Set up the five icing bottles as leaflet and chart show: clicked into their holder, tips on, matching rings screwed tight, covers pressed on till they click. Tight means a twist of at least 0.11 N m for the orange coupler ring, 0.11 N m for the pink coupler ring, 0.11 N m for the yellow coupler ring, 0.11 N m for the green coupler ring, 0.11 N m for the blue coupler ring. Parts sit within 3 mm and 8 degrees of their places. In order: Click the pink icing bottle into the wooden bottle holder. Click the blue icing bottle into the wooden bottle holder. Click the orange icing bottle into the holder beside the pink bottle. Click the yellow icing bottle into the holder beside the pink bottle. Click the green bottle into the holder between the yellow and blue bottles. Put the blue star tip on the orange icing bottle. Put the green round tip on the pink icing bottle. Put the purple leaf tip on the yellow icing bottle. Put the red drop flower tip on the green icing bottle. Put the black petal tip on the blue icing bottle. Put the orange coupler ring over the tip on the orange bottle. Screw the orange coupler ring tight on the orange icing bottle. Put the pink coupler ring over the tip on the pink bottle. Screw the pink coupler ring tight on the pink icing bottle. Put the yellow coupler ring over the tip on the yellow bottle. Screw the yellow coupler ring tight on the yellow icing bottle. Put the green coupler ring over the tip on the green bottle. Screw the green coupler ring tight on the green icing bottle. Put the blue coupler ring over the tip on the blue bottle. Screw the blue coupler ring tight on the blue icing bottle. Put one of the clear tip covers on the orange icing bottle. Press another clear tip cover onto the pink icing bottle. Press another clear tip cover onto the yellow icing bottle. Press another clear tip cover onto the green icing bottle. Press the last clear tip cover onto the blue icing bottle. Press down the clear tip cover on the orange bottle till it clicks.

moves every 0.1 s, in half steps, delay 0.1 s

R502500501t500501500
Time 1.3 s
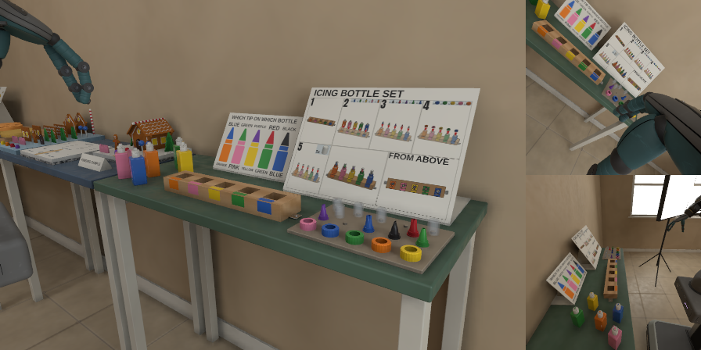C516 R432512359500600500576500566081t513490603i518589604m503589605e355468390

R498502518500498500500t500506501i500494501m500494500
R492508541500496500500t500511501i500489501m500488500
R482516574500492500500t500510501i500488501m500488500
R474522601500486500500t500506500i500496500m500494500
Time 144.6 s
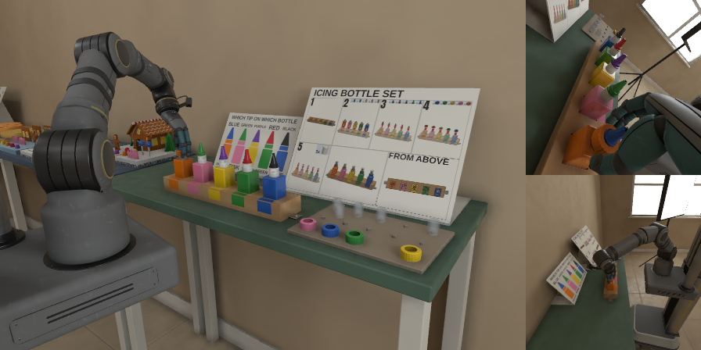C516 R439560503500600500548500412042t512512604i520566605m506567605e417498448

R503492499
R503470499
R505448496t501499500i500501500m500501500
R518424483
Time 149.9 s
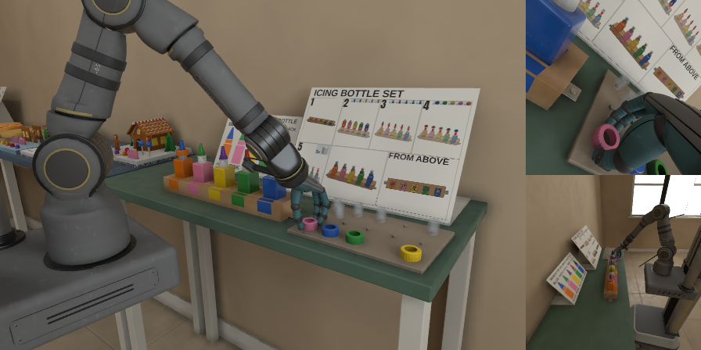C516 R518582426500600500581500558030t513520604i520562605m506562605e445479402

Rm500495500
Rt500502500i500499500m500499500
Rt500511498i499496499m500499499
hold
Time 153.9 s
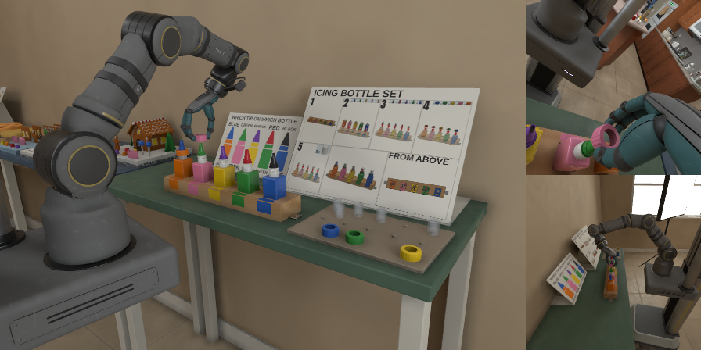C516 R455547491500600500407500462026t513521604i520559605m505559605e448491432

hold
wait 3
R504498498
hold
hold
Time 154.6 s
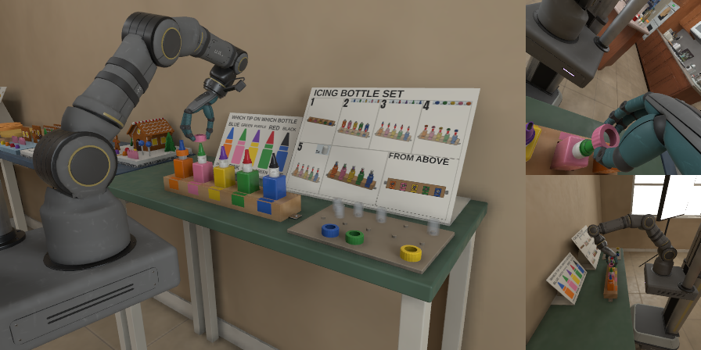C516 R455547491500600500408500462026t513521604i520559605m505559605e448492433

hold
R501500498
R501506498500496500500
R500512500500490500500
R500526500500484500500
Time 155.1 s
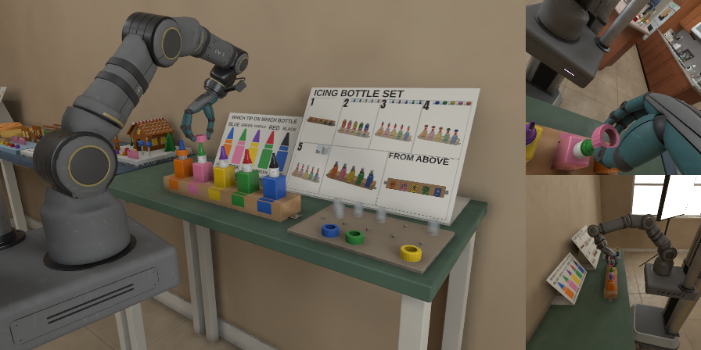C516 R455548491500600500408500461026t513521604i520559605m505559605e448492433

R499534502500478500500
R500538500500474500500
R500534500500470500500
R501528498500470500500
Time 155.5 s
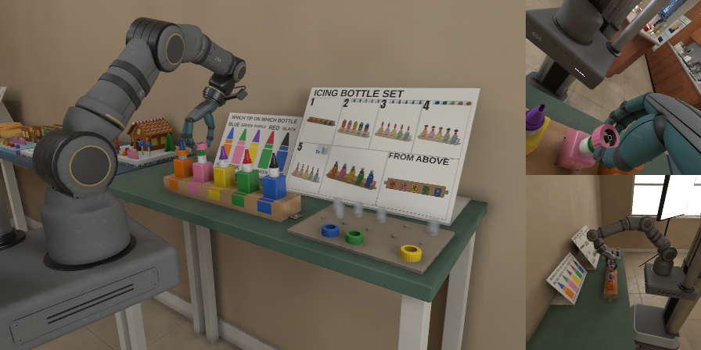C516 R455554491500600500414500449026t513521604i520559605m505559605e448494435

R500520500500468500500
R500512500500470500500
R500508500500478500500
R501506498500506500500
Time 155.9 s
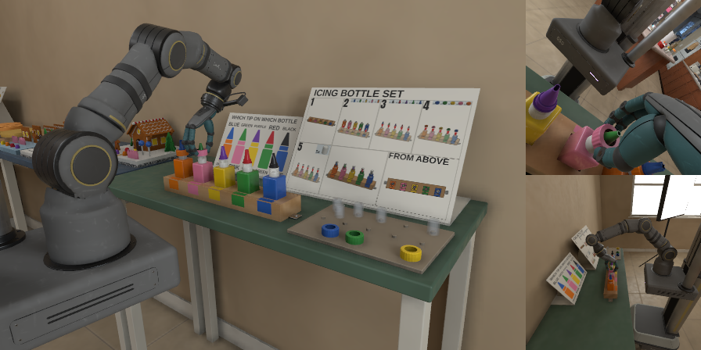C516 R455557491500600500425500434026t513521604i520559605m505559605e448496438

R502504497500538500500
R502504497500580500500
R502502497500608500500
R502502497500628500500
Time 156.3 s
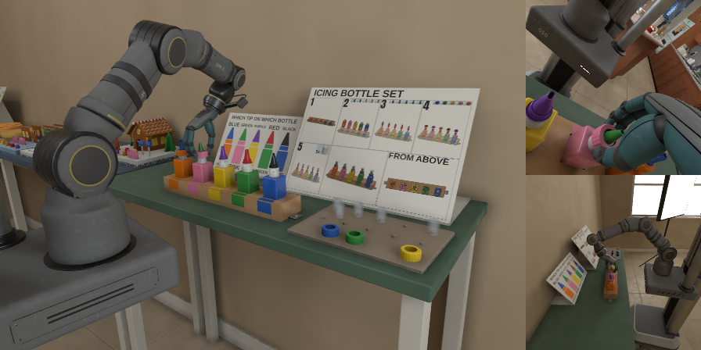C516 R455558491500600500410500456026t513521604i520559605m505559605e449495436

R502502497500634500500
R502502497500636500500
R502502497502636501500
R501502496502634501500
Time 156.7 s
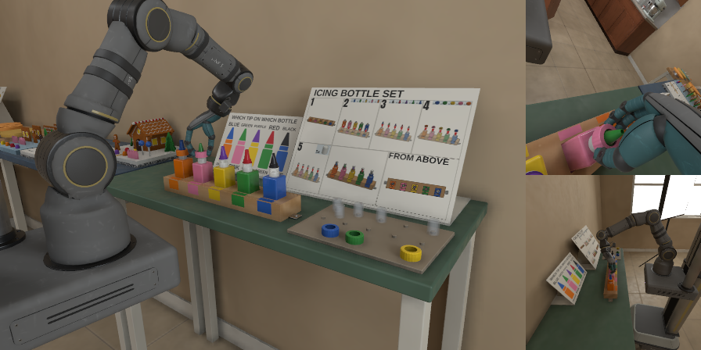C516 R455558491501600500405501532026t512521604i520559605m505559605e446485424

R501502496502634501500
R499502497500634500500
R499502497500632500500
R499502497500620500500
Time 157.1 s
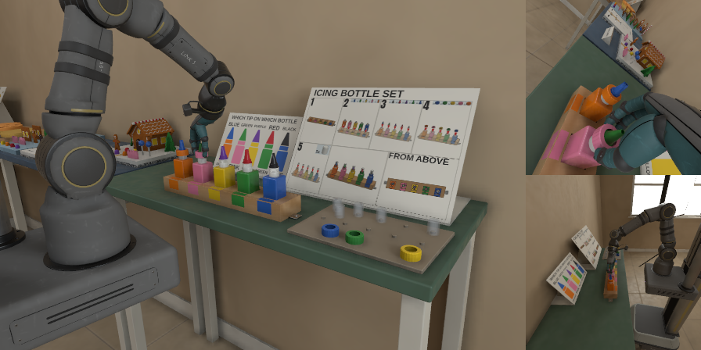C516 R455558491500600500457500590025t512521604i520559605m505559605e433477411

R499502497500604500500
R499502497500592500500
R498502499501580498500
R498502499501574498500
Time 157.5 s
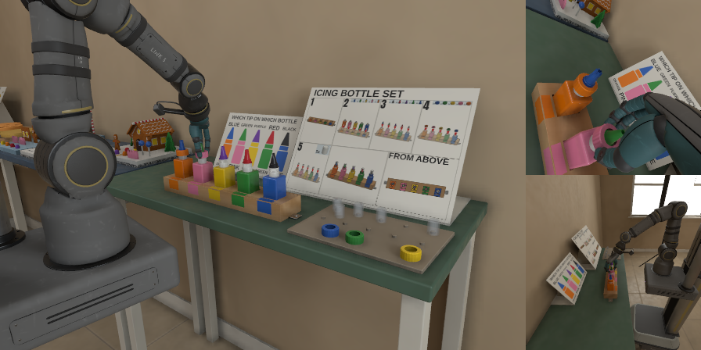C516 R455559490499600499518501598025t512522604i521560605m505560605e422475404

R497502501500570500500
R497502501500570500500
R498504499498576499500t503515496i498491499
R500502500498584499500
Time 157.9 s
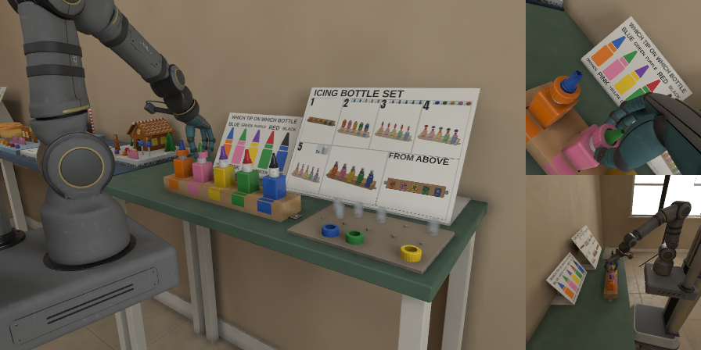C516 R454559490499600500557501582025t512522604i521560605m505560605e418475402

R502502501498594499500
R501502503499608497500
R501502503499622497500
R502502504499630497500
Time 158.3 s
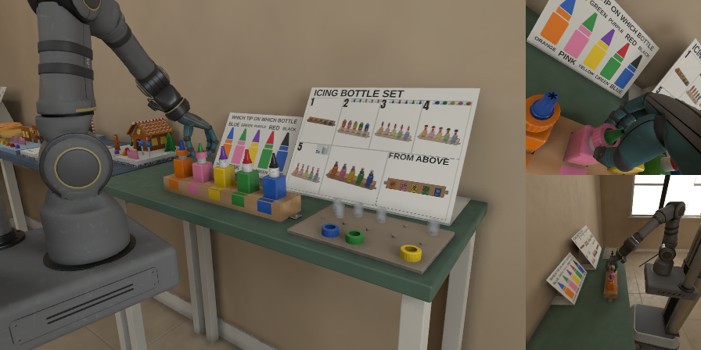C516 R454559490499600500589501546026t513522604i520560606m505560605e423475407

R502502504498634499500
R502502501498636499500
R502502501498636499500
R502504501497636498500
